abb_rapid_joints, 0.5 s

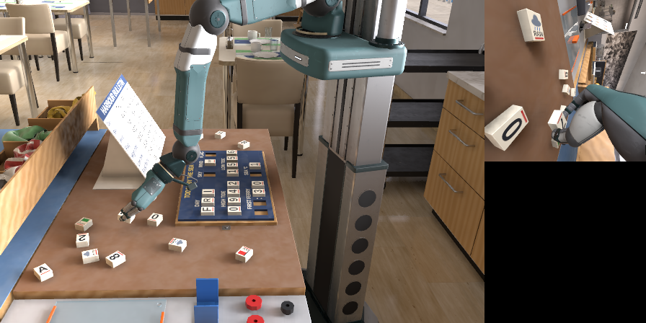R joints -14 90 84 -48 -58, 636 122 853, 57 -38 -72, 55 84 -1, 15, tips 15 25 125, 15 66 126, 7 44 68. Torso joints 916. Base. Camera 635 1239 1540, -25 -86 -44, -96 27 2
MoveAbsJ [-14.0,89.8,83.8,-48.1,-58.0], vmax, fine, tool0;
g_MoveTo 14.9;
Set_thumb [14.7,25.2,124.6];
Set_index [14.7,66.3,125.9];
Set_middle [6.8,43.9,67.6];
Set_torso [916.0];
Set_base [0.0,0.0,0.0];

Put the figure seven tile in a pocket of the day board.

MoveAbsJ [-17.1,80.5,111.3,-60.0,-54.4], vmax, fine, tool0;
g_MoveTo 0.2;
Set_thumb [15.1,31.0,123.6];
Set_index [15.3,60.2,124.7];
Set_middle [6.7,43.9,67.5];
Set_base [-0.1,0.0,0.0];
